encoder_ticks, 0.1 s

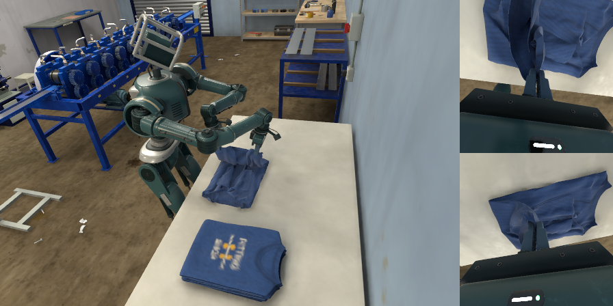R joints 80 12 -82 67 -93 97 -121, 505 -41 965, -18 0 -98, -7 -100 1, 4. L joints 74 11 -87 120 -114 99 103, 308 -29 963, 17 -3 -98, -7 -100 2, 5. Torso joints 445. Base. Camera 745 -1206 1817, -25 77 -58, 96 26 -7
2955,2183,1112,2814,989,3154,673,4,2885,2169,1054,3414,748,3174,3214,5,445,0,0,2048

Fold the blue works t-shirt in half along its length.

2955,2183,1112,2814,989,3154,673,3,2885,2169,1054,3414,748,3174,3214,4,445,-2,-29,2048
